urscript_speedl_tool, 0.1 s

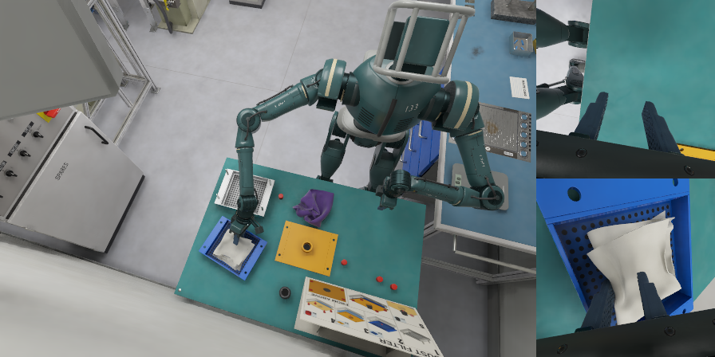R -186 1218 266, -26 85 -45, -44 -53 -73, 30. L 394 1143 392, 0 100 0, -28 0 -96, 44. Base. Camera 1251, -5 91 40, 100 5 0

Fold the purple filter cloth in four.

speedl(in_tool([-0.006, 0.030, -0.130, 0.62, -0.03, 0.03]), a=5) # right
rq_move(185) # right
speedl(in_tool([0.000, 0.000, 0.000, 0.00, 0.00, 0.00]), a=5) # left
rq_move(152) # left
set_base([0.000, 0.000, 0.00])
